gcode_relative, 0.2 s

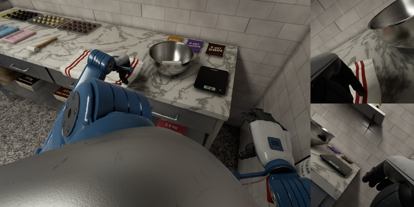R 525 244 59, 33 46 -82, 47 67 57, 136, tips 21 -15 175, 30 149 177, 6 149 178, -18 150 173, -40 147 146. L 212 806 29, 16 18 -97, -47 -85 -24, 25, tips 22 -34 176, 22 -99 178, 9 -62 105, -14 -58 94, -30 -55 85. Camera 83 76 593, 26 62 -74, 92 -38 0

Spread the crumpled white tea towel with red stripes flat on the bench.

T2 G91 G1 X-6.3 Y-8.0 Z0.2 A0.2 B0.4 C-0.5 S28.9
T2 M100 (thumb) -1.3 0.7 -0.4
